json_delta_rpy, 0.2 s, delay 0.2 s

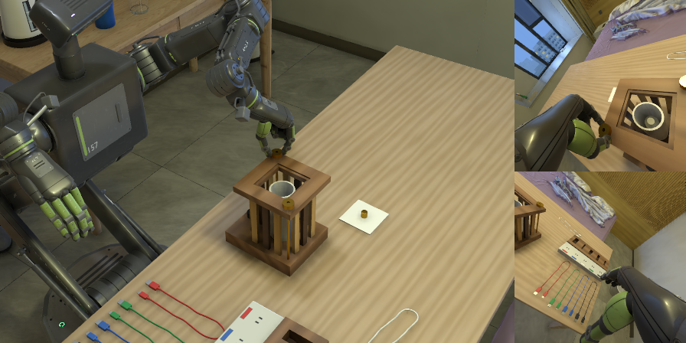R 368 -327 307, 0 0 -100, 100 0 0, 96, tips 15 -12 123, 21 106 124, 4 106 125, -13 107 122, -28 104 102. L 508 150 214, 0 0 -100, -68 -73 0, 10, tips 17 -29 124, 16 -62 125, 7 -45 63, -10 -42 56, -22 -42 51. Base. Camera 1195 -808 1128, -47 61 -64, 80 59 -3

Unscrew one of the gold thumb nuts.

{"right": {"position": {"x": 0.0, "y": -0.3, "z": -0.1}}, "left": {"grip": 0.00, "thumb": {"thumb_x": -3.1, "thumb_y": 13.2, "thumb_z": 3.6}, "index": {"index_x": -1.7, "index_y": -12.3, "index_z": 3.6}}}
